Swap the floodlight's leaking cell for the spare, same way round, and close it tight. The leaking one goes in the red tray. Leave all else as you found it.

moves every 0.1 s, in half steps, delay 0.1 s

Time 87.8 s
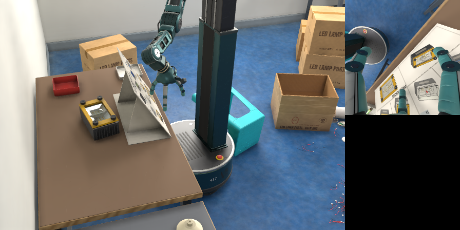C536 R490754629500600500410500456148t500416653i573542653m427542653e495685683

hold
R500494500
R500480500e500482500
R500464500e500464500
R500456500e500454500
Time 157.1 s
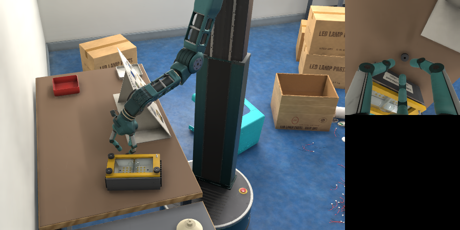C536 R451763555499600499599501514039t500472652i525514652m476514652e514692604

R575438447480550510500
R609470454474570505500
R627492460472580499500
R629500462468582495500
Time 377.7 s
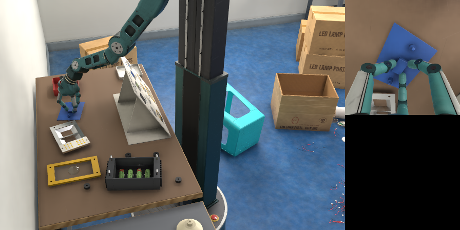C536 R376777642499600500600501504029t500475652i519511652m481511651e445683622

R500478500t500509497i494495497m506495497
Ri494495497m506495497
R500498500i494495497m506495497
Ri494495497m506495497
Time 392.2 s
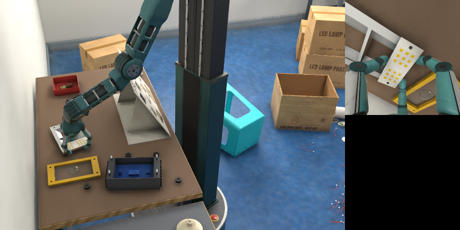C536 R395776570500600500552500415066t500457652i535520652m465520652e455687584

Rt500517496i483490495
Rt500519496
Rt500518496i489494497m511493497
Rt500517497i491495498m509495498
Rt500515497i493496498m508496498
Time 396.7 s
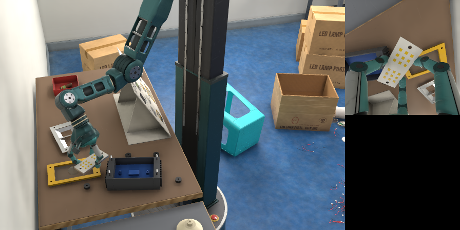C536 R422749519500600500427500569060t500456653i531518651m470518651e456684573

R612502507497578499500t500510498i496499499m504500499
R620502508496566500500i496499499m504500499
R617504507496556500500i496499499m504500499
R613504509497552499500i496499499m505500499
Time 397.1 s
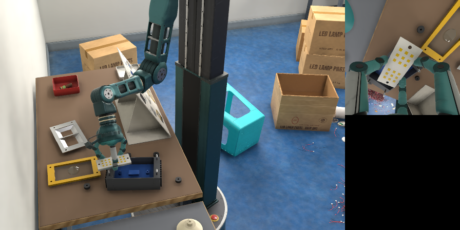C536 R445750521500600498473502596060t500456653i531518651m470518651e478696589

R588512507497540499500t500511498i495499499m505499499
R547528503499522498500i495499499m505499499
R515530500499508498500
R502518499
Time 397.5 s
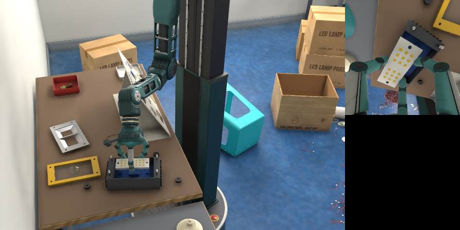C536 R460754522500600497496503600060t500456653i530518651m470518651e488698600

hold
Ri497498499m503498499
hold
hold
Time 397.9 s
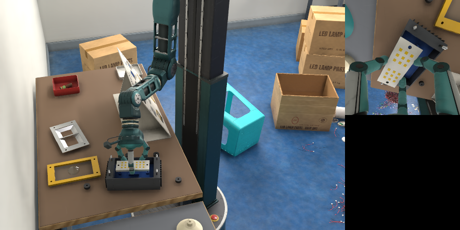C536 R460755522500600497497503600060t500456653i531518651m470518651e489698600

R497498519
R496500537498500501500
R496516541
R497530532
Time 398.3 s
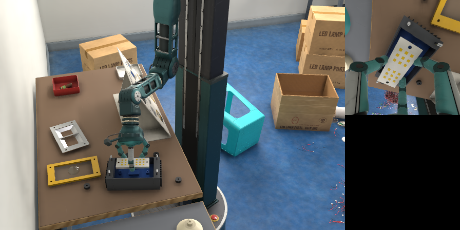C536 R460755526500600496496504600060t500456653i531518651m470518651e490698603

R499542518
R501548506
R500540500
R499526498
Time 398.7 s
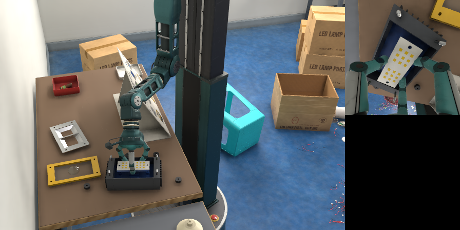C536 R460764530500600496497504600060t500456653i531518651m470518651e492698606

R500512500
hold
hold
hold
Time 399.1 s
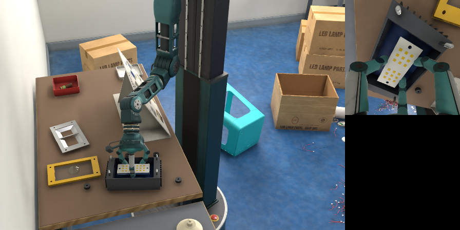C536 R460767530500600496497504600060t500456653i531518651m470518651e491698606

hold
R499500498
R500504500
R500506500
R500506500
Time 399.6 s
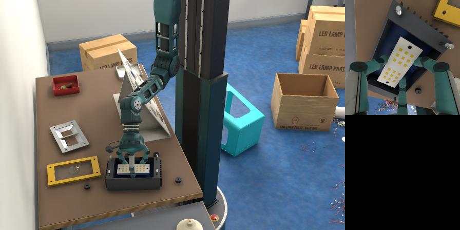C536 R460767529500600496496504600060t500456653i531518651m470518651e491698606

R500504500
hold
hold
hold
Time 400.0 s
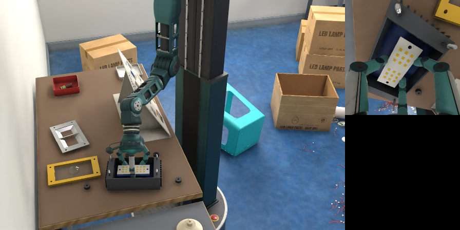C536 R460768529500600496496504600060t500456653i531518651m470518651e491698605

R500504500
R498508501
R498506501
R500502500498500501500
hold
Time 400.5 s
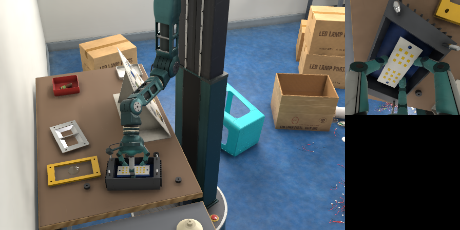C536 R459769530500600496497504600060t500456653i530518651m470518651e491698605

R500500500
Rt500509498
Rt500503500i499499500m501499500
Rt500499500i501500500m499500500
Rt500499500i501501500m499501500
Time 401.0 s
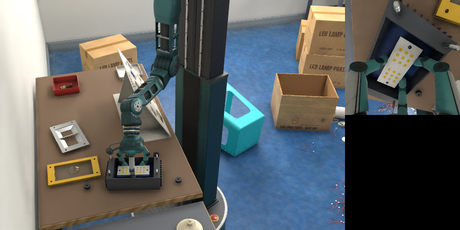C536 R459769530500600496496504600060t500455653i531518651m470518651e491698606

Rt500499500i502501500m498501500
Rt500498500i503502500m497502500
Rt500496500i504502500m496502500
hold
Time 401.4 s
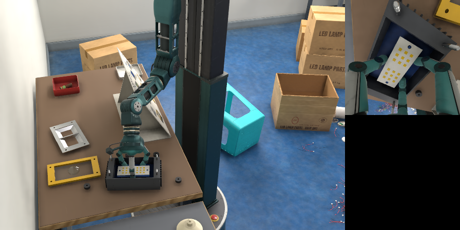C536 R459769530500600496496504600065t500453653i533519651m468519651e491698606

Rt500500499i505503501m495503501
Rt500503500i505503501m495503501
R500498500t500504500
R500480500
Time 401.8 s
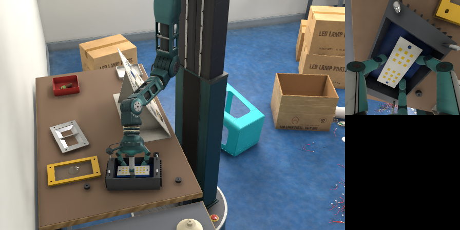C536 R459769530500600496496504600074t500451653i538522652m462522652e491698606

R500462500
R500450500
R501446502
R496442502502498499500
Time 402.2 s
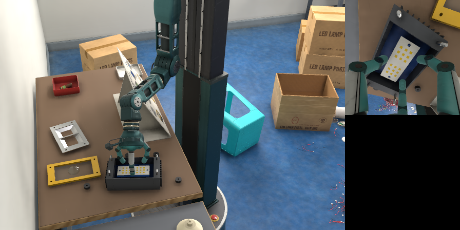C536 R459763529500600495496505600075t500454653i539523652m461523652e492698607

R487444499502488499500
R448458497503458501500
R411474496501426502500
R381486494501404502500
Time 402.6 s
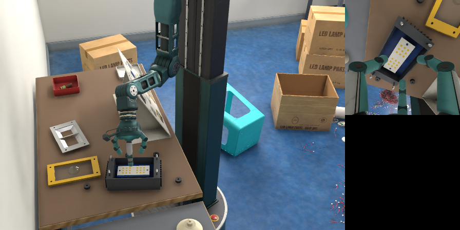C536 R455752530500600496484503599075t500454653i539523652m461523652e490698603

R370492494502394504500
R370494494502394504500
R379494494502398504500
R389494497501404506500
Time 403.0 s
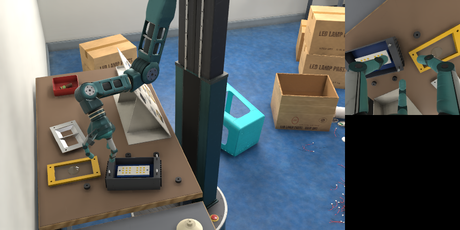C536 R430750529500600497422502563075t500454653i540523652m461523652e467692584

R398494501500410509500
R406498511499410512500
R412504528499402513500
R421514553502394514500
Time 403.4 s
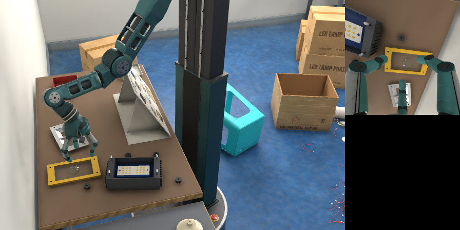C536 R407749529496600495400496501075t500454653i540523652m461523652e444675570

R436522578506392513500
R453530597510392509500
R467536613514392502500
R473538621514392498500
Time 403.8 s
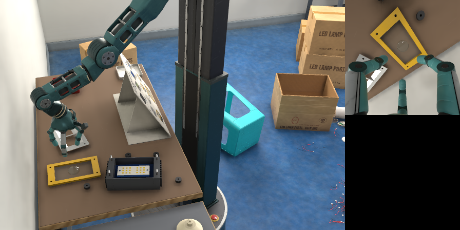C536 R393753544493600493428490431075t500454653i540523652m461523652e435667569

R474540625512392497500
R474542623509394496500
R475540622506396499500
R479536610503406503500
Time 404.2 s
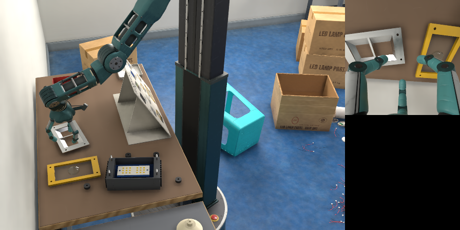C536 R387760570501600498497498400075t500454653i540523652m461523652e442678580

R485528585502426504500
R491518554502450504500
R496510526502476504500
hold
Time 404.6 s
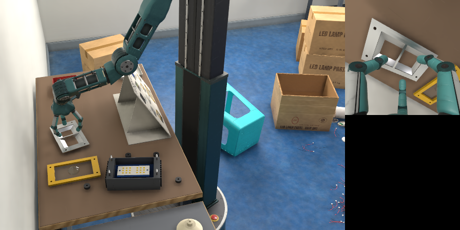C536 R383766588501600500549499413075t500454653i540523652m461523652e451687592

hold
hold
hold
R502506499t500502500i499499500m501499500
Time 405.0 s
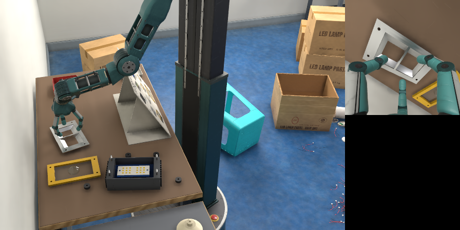C536 R383766589500600500552500414075t500454653i540523652m461523652e452688592

R502512499t500508500i494496500m506496500
R500514500t500513500i490494500m510494500
R500512500498502501500t500513499i490494500m510494500
R500514500t500513499i490494500m510494500
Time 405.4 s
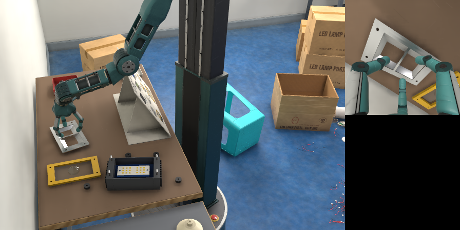C536 R383768589500600500552500414062t500462653i534520652m466520652e452688592

R503514501500502500500t500512500i490494500m510494500
R501512502t500504500i491495500m509495500
R502514499500502500500t500504500i496497500m505497500
R500516500t500501500m501499500
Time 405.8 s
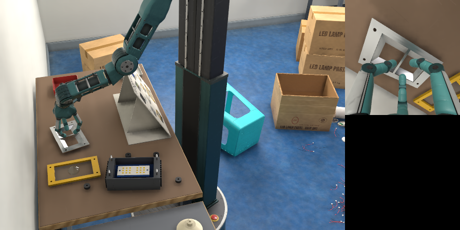C536 R384771589500600500551500414034t500476652i522513653m478513653e450687592

R500520500t500506498i495497497m505497497
R500524500t500501500i498499500m502499500
R500528500t500504499i494497498m506497498
R500520500t500508497i489494495m511494495
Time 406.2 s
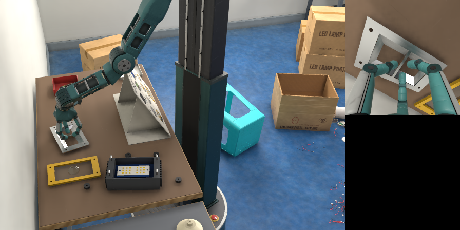C536 R384775589500600500550500413025t500479651i518511651m482510651e447685591

Rt500499501i501501501m498501501
hold
Rt500494502
Rt500502500i500500501m500500501
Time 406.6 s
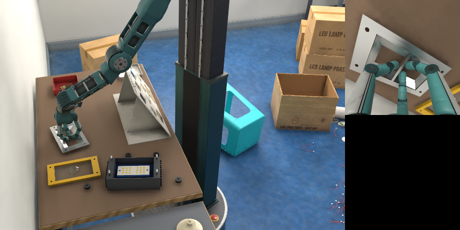C536 R384778589500600500550500413021t500480652i516509651m484509651e445683590

Rt500505500i497498500m504498500
Ri496498500
Rt500504500i496498500m504498500
Rt500505500i496498500m504498500
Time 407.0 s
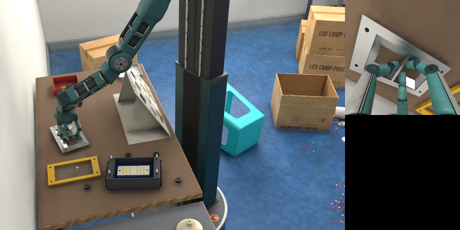C536 R384778589500600500550500413018t500483652i515509652m485509652e445683590

Rt500505500i496498500m504498500
Rt500499500i496498500m504498500
Ri496497500m504497500
Ri495497500m500500499
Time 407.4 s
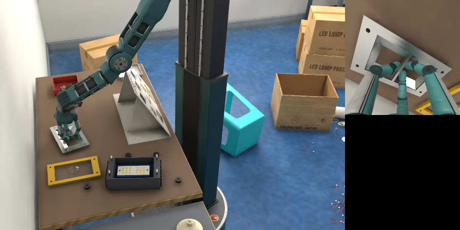C536 R384778589500600500550500413011t500486653i512507653m488507653e445683590

Ri495497500m499501500
Ri495497500
Rt500506498i493496496m507496497
Rt500516492i482489486m519489488
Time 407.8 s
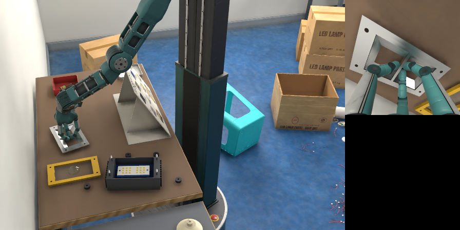C536 R384778589500600500550500413009t500484653i508504654m489507653e445683590

Rt500524486i473484476m528484478
Rt500525484i471483474m527484477
R500496500
R500490500
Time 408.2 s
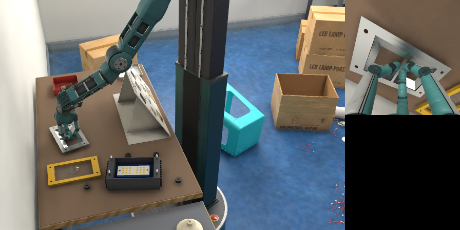C536 R384778589500600500550500413001t500487652i505503651m494503650e445683590

R502482499
R502474499
R501476502
R500486500
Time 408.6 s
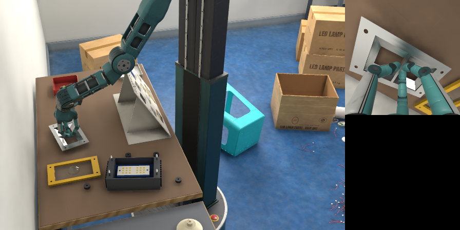C536 R384774589500600500550500413001t500487651i505503651m494503650e448686591

hold
hold
hold
hold
R511490480500494500500
